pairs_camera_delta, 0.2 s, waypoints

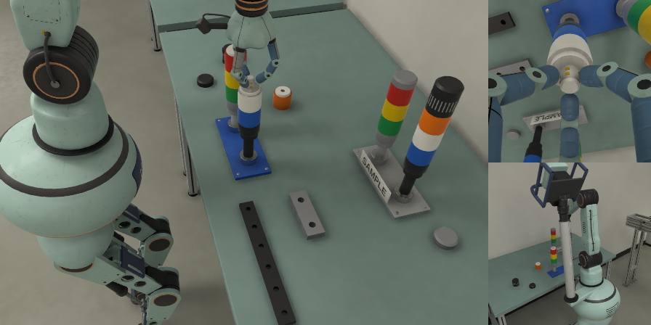R 12 -175 918, -1 69 73, 51 -62 59, 21, tips 0 -19 144, 15 9 144, -17 10 144. Base. Camera 804, 1 -69 -73

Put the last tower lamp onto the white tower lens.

position x=+2 y=-22 z=-13 rotation rx=-0.1 ry=-0.2 rz=+0.1 grip=+43 thumb thumb_x=+0 thumb_y=-20 thumb_z=+2 index index_x=+19 index_y=+11 index_z=+2 middle middle_x=-18 middle_y=+10 middle_z=+2
